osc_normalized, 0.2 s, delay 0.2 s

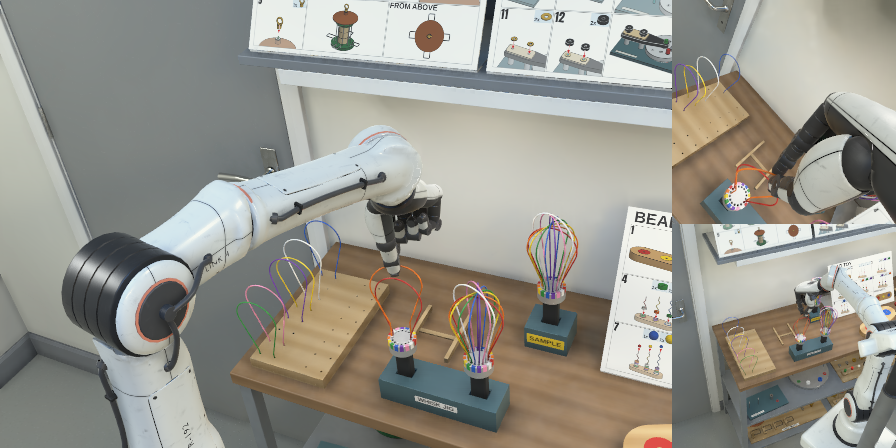R 545 -183 280, -4 2 -100, 100 -2 -4, 0, tips 22 55 176, 24 75 178, 9 62 98, -14 58 87, -30 57 79. Base. Camera -477 -362 1098, 79 21 -57, 15 -98 -14

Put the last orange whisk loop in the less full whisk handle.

[0.009, -0.003, -0.008, 0.000, 0.000, 0.000, 1.00, 0.000, 0.000, 0.000, 0.000, 0.000, 0.000, 0.000, 0.000, 0.000, 0.000, 0.000, 0.000, 0.000, 0.000, 0.000, 0.000, 0.000, 0.000]
